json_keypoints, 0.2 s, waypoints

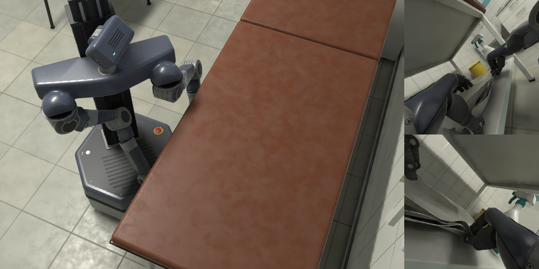R 402 152 246, 61 29 -74, 67 32 68, 1, tips 18 35 126, 20 52 126, 4 51 125, -13 47 122, -27 49 109. L 261 295 260, 65 -17 -74, -71 19 -67, 77, tips 16 -2 123, 21 -94 126, 4 -94 125, -13 -95 122, -28 -96 107. Camera 1214 -85 2073, -53 21 -82, 36 93 0
{"right": {"points": [329.1, 118.0, 334.9, 395.3, 148.9, 239.1, 409.6, 155.7, 253.6], "thumb": [17.6, 34.9, 126.1], "index": [19.7, 52.1, 126.1], "middle": [4.4, 50.7, 125.5], "ring": [-12.5, 47.2, 121.6], "little": [-27.4, 48.9, 109.4]}, "left": {"points": [182.8, 315.7, 349.1, 226.3, 304.1, 227.6, 295.7, 285.4, 293.4], "thumb": [16.4, -1.6, 122.6], "index": [21.3, -93.9, 125.8], "middle": [4.0, -94.2, 125.3], "ring": [-12.6, -94.8, 121.7], "little": [-28.0, -95.9, 106.7]}}

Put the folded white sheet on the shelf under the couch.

{"right": {"points": [329.2, 117.8, 334.7, 395.7, 148.8, 239.2, 409.1, 155.1, 252.7], "thumb": [17.0, 58.1, 118.0], "index": [20.0, 36.5, 120.3], "middle": [4.9, 45.2, 122.4], "ring": [-11.9, 45.3, 120.8], "little": [-27.0, 49.2, 109.3]}, "left": {"points": [181.1, 314.9, 350.0, 219.2, 304.8, 223.8, 298.6, 283.4, 298.3], "thumb": [16.4, 10.8, 120.5], "index": [21.4, -94.0, 125.8], "middle": [4.2, -94.6, 125.4], "ring": [-12.5, -94.4, 121.6], "little": [-28.0, -95.8, 106.7]}}
